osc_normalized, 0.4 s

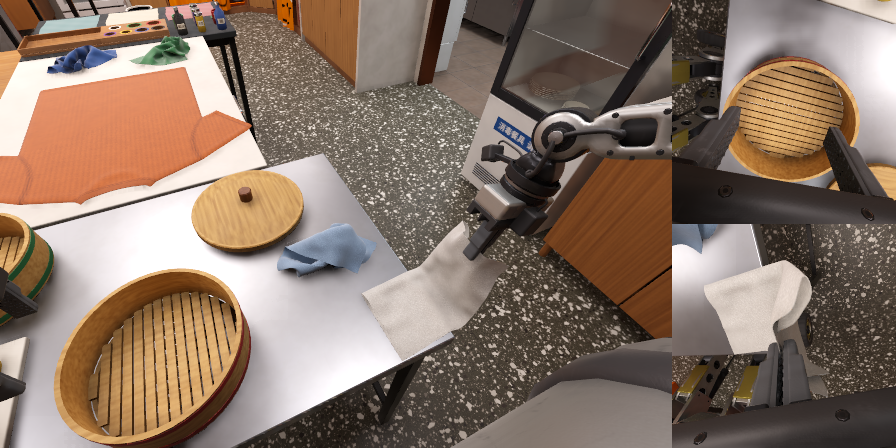R 310 -366 903, -1 30 -95, 2 -95 -30, 2. L 357 211 1002, 0 0 -100, 100 2 0, 80. Base. Head -24 48. Camera 112 -32 1322, 61 -27 -74, -41 -91 0

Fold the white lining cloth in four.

[-0.009, 0.210, -0.004, -0.163, -0.004, 0.001, 1.00, 0.000, 0.000, 0.000, 0.000, 0.000, 0.000, -0.45, 0.000, 0.000, 0.000, 0.000, 0.000]
